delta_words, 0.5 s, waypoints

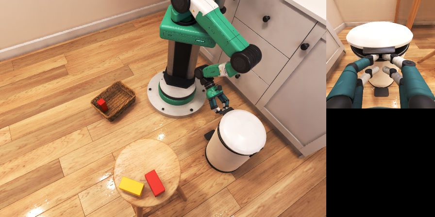R 358 937 588, 46 41 -79, -86 0 -50, 6, tips 18 -11 147, 18 11 146, -18 11 146, -18 -11 147. Camera 1300, 2 84 54, 100 -2 0

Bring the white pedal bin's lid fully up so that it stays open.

R right 15 up 99 near 27 tipaway 3 ccw 2 tipleft 2 close 1t500500500i500500500m500501501r500499500
